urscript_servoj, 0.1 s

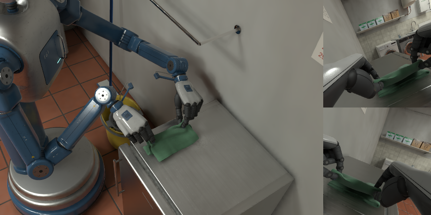R joints 11 11 -36 130 -41 -96 67, 652 -142 913, 51 -4 -86, 65 -64 42, 0, tips 16 56 175, 23 80 177, 10 64 89, -14 61 80, -31 59 72. L joints 40 29 -42 96 70 -49 -5, 776 -14 909, 6 -49 -87, -65 64 -40, 0, tips 27 -57 175, 24 -79 177, 10 -64 89, -14 -61 80, -31 -59 72. Torso joints 364. Camera 846 -1044 2176, -11 65 -75, 98 22 4
servoj([0.1911, 0.1910, -0.6302, 2.2624, -0.7228, -1.6785, 1.1766]) # right
rq_move(255) # right
set_thumb([0.016, 0.056, 0.175]) # right
set_index([0.023, 0.080, 0.177]) # right
set_middle([0.010, 0.064, 0.089]) # right
set_ring([-0.014, 0.061, 0.080]) # right
set_little([-0.031, 0.059, 0.072]) # right
servoj([0.7047, 0.4980, -0.7297, 1.6827, 1.2160, -0.8476, -0.0919]) # left
rq_move(255) # left
set_thumb([0.027, -0.057, 0.175]) # left
set_index([0.024, -0.079, 0.177]) # left
set_middle([0.010, -0.064, 0.089]) # left
set_ring([-0.014, -0.061, 0.080]) # left
set_little([-0.031, -0.059, 0.072]) # left
set_torso([0.364])

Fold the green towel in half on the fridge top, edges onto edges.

servoj([0.1895, 0.1977, -0.6395, 2.2574, -0.7396, -1.6685, 1.1824]) # right
set_thumb([0.023, 0.078, 0.166]) # right
set_index([0.027, 0.058, 0.168]) # right
set_ring([-0.014, 0.061, 0.079]) # right
set_little([-0.030, 0.059, 0.072]) # right
servoj([0.6961, 0.4972, -0.7255, 1.6818, 1.2209, -0.8299, -0.1097]) # left
set_thumb([0.024, -0.078, 0.166]) # left
set_index([0.027, -0.057, 0.167]) # left
set_middle([0.010, -0.063, 0.089]) # left
set_ring([-0.014, -0.062, 0.079]) # left
